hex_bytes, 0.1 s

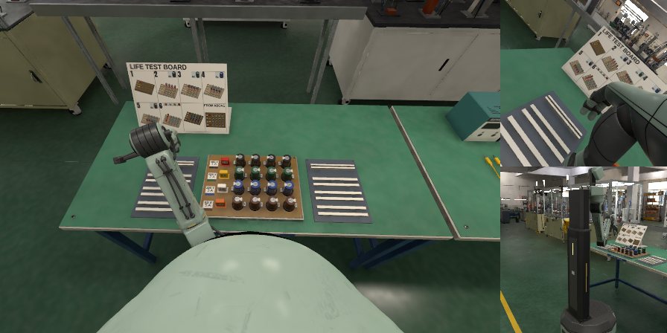R -279 611 458, 1 100 1, -27 -1 96, 78, tips 19 8 149, 31 105 150, 8 105 150, -13 49 79. Base. Head 0 55. Camera 769, 0 82 57, 100 0 0

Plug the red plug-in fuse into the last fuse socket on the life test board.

8E27E07F38058087B82798007CD80080082880180082E801800800800800800800800800
